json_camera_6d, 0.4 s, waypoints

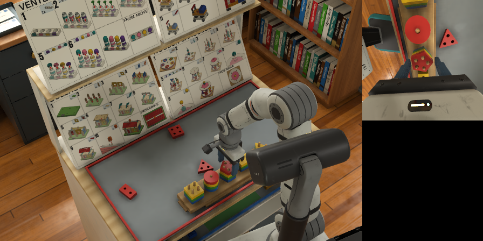R 163 157 1708, 3 68 74, -56 -60 57, 64. Base. Camera 2299, -3 -67 -74
{"arm": {"position": [0.163, 0.157, 1.708], "rotation": [-0.825, 0.434, -0.362, -0.564, -0.596, 0.571], "gripper": 0.064}, "base": [0.000, 0.000, 0.000]}

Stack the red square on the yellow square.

{"arm": {"position": [0.163, 0.153, 1.704], "rotation": [-0.818, 0.442, -0.369, -0.575, -0.589, 0.569], "gripper": 0.071}, "base": [0.001, 0.000, 0.000]}
